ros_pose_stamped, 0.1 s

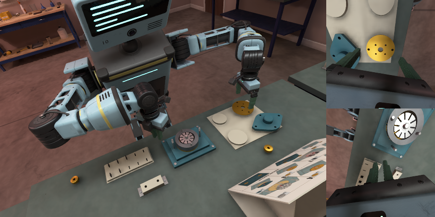R 419 -38 122, 0 0 -100, 80 60 1, 15. L 384 421 78, 0 0 -100, -98 22 0, 110. Base. Camera 883 -104 676, -72 18 -67, 37 91 -16
right_pose: {position: {x: 0.4187, y: -0.0380, z: 0.1225}, orientation: {x: 0.448, y: 0.894, z: 0.003, w: 0.001}}
right_gripper: {position: 0.0150}
left_pose: {position: {x: 0.3839, y: 0.4209, z: 0.0784}, orientation: {x: -0.626, y: 0.780, z: -0.002, w: 0.000}}
left_gripper: {position: 0.1100}
base: {forward: 0.0000, left: 0.0000, turn_left: 0.000}

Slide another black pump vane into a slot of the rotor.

right_pose: {position: {x: 0.4134, y: -0.0594, z: 0.1221}, orientation: {x: 0.382, y: 0.924, z: -0.001, w: 0.000}}
left_pose: {position: {x: 0.3840, y: 0.4206, z: 0.0784}, orientation: {x: -0.626, y: 0.780, z: -0.001, w: 0.000}}
